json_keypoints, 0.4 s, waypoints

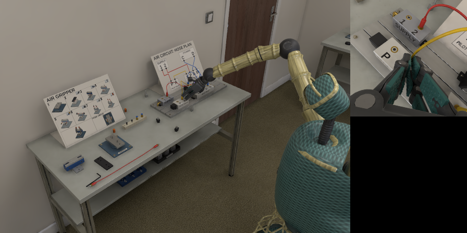R 937 -292 901, 61 20 -76, 31 -95 -1, 5. Base. Camera -25 1299 2029, 45 -69 -57, -83 -55 0
{"arm": {"points": [863.8, -316.4, 992.7, 933.6, -280.3, 901.3, 941.2, -303.7, 901.1]}, "base": [0.0, 0.0, 0.000]}

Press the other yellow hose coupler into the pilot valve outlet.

{"arm": {"points": [863.1, -315.3, 994.5, 934.3, -282.5, 903.1, 940.5, -301.5, 903.2]}}
